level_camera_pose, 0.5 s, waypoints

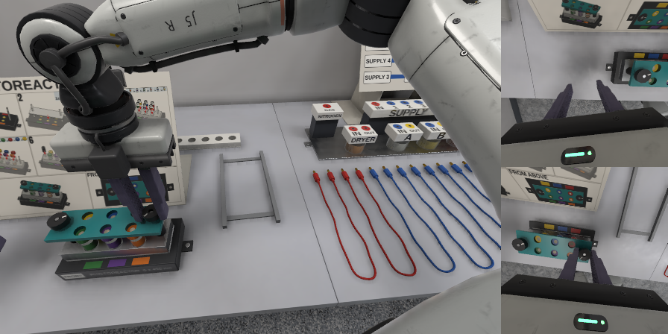R -169 323 240, 0 100 0, 100 0 9, 29. L -442 340 181, 0 100 1, 97 0 26, 60. Base. Head -25 43. Camera 449, 0 68 74, 100 0 0
R458581310500600500600500509029 L389585295500600501597500526060 B500500500 E500500

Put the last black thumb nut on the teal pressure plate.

R458580310501600500560499420000
